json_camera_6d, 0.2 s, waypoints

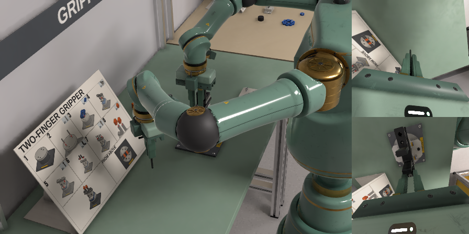R 63 -40 1605, 5 82 58, 92 18 -34, 16. L -69 97 1437, 5 81 58, 40 51 -76, 4. Base. Camera 1923, -6 -81 -58
{"right": {"position": [0.063, -0.040, 1.605], "rotation": [0.386, -0.549, 0.742, 0.921, 0.185, -0.343], "gripper": 0.016}, "left": {"position": [-0.069, 0.097, 1.437], "rotation": [0.914, -0.273, 0.300, 0.403, 0.513, -0.758], "gripper": 0.004}, "base": [0.000, 0.000, 0.000]}

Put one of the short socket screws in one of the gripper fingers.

{"right": {"position": [0.063, -0.056, 1.593], "rotation": [0.386, -0.548, 0.742, 0.921, 0.185, -0.342], "gripper": 0.024}, "left": {"position": [-0.069, 0.097, 1.437], "rotation": [0.914, -0.273, 0.301, 0.403, 0.513, -0.758], "gripper": 0.000}, "base": [0.000, 0.000, 0.000]}
